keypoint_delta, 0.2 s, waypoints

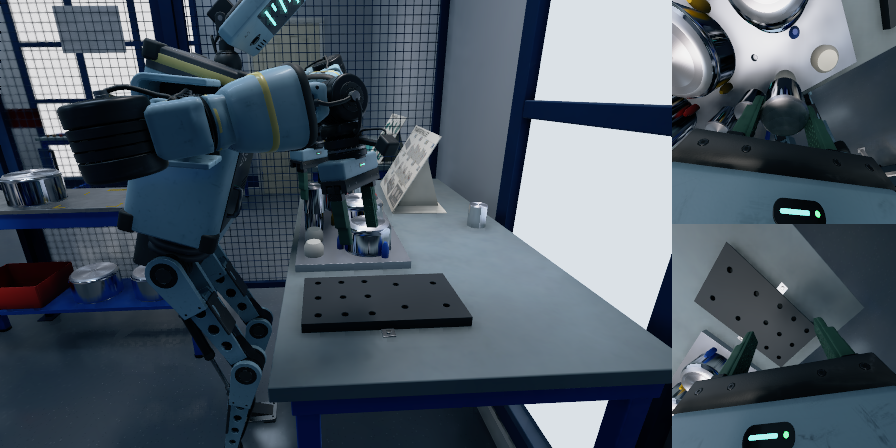R 37 218 573, 16 98 -9, -54 0 -84, 80. L -63 250 930, 0 100 1, -67 1 -74, 55. Base. Camera 406, 0 34 94, 100 1 0

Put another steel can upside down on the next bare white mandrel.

R500500501 L501534500505500504495501494 B500500500
